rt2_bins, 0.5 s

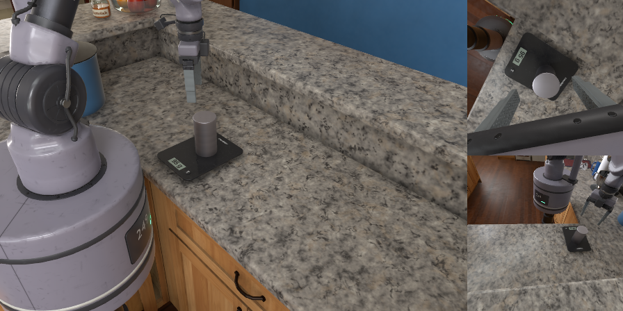R 214 414 225, 1 1 -100, 0 100 1, 95. Camera 388 -548 716, -5 80 -60, 100 7 0

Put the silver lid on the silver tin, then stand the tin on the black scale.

0 122 128 139 128 128 128 35
